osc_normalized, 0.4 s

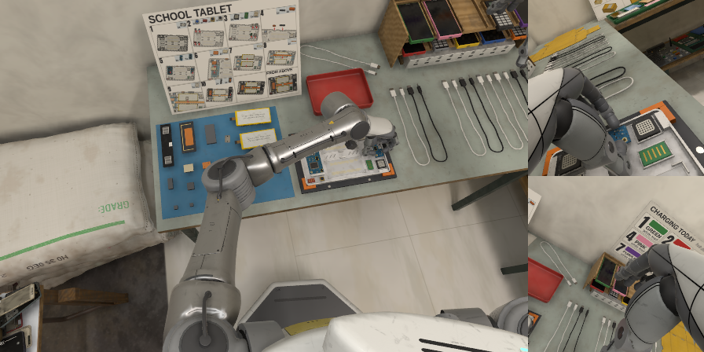R 592 -325 465, 0 0 -100, 100 0 0, 104, tips 9 -10 133, 25 112 135, 7 113 135, -11 113 131. L 573 -224 18, -23 -19 -95, -14 98 -16, 8, tips 17 -32 122, 18 -65 124, 7 -47 73, -11 -45 64. Base. Camera 159 132 956, 36 -1 -93, -6 -100 -1

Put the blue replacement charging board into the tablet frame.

[0.000, 0.000, 0.000, 0.000, 0.000, 0.000, -1.00, 0.000, 0.000, 0.000, 0.000, 0.000, 0.000, 0.000, 0.000, 0.000, 0.000, 0.000, 0.000, 0.000, 0.000, 0.000, 0.000, 0.000, 0.000, 0.73, -0.001, 0.011, 0.000, -0.006, -0.029, 0.000, 0.000, 0.001, 0.028, 0.000, 0.006, 0.021, 0.000, 0.000, 0.000]
